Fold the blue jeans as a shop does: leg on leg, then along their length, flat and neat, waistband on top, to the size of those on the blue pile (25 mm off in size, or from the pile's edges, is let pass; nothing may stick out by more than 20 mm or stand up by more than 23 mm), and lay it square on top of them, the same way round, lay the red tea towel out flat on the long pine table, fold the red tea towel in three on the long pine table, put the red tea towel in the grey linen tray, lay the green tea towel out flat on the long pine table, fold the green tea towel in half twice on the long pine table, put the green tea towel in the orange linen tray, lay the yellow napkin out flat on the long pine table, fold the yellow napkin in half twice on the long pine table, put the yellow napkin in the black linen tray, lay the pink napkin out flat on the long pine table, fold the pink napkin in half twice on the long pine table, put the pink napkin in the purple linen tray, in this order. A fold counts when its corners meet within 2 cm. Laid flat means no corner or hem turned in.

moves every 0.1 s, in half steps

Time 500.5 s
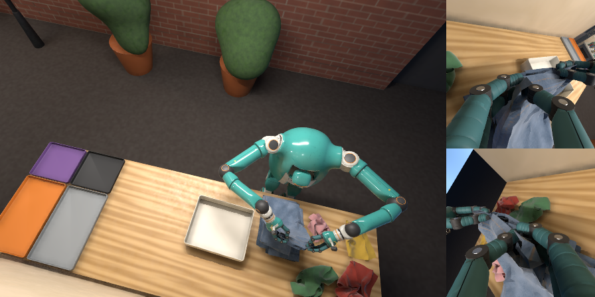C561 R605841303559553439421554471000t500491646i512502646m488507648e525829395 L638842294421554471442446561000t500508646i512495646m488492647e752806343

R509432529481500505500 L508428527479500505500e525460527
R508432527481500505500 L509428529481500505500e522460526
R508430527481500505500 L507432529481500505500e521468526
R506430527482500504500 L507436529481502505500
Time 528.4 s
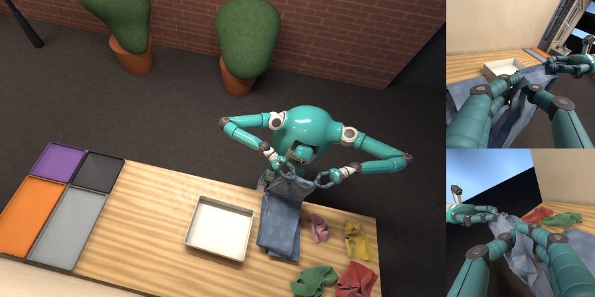C561 R619818379569520430428531438000t500491646i512501646m488507647e524820468 L653819371408521468463469587000t500508646i512496646m488492647e781803402

B560504500
B556504500
B549503501
B539502501
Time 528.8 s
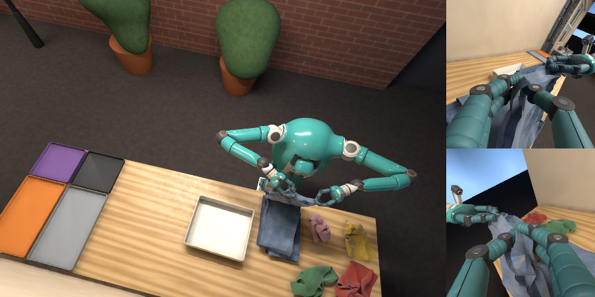C561 R615818354569521431428531438000t500491646i512501646m488507647e520820444 L649819346408521468463469587000t500508646i512496646m488492647e777803378

B526502500
B512501500
hold
hold
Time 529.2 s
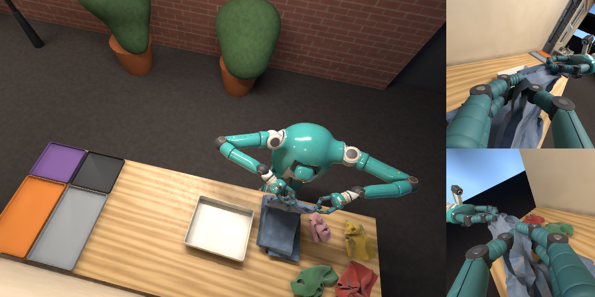C561 R614818347569520431428531437000t500491646i512501646m488507647e519820437 L648819339408521468463469587000t500508646i512496646m488492647e776803370

hold
hold
hold
hold
